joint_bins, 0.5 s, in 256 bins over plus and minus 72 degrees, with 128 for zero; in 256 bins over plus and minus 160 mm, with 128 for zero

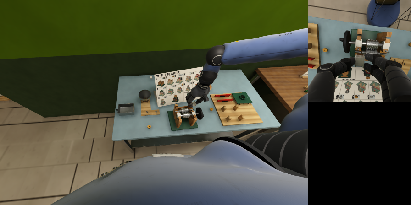R joints 104 66 -126 134 -70 -12 67, 490 -383 219, 0 -1 -100, 5 100 -1, 21, tips 0 -22 177, 15 22 178, -15 21 178. Torso joints 922. Base. Camera 123 -24 891, 53 -11 -84, -20 -98 0

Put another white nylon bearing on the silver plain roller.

116 129 130 123 133 120 122 11 128 128 128 128 128 128 128 128 128 139 128 128 128
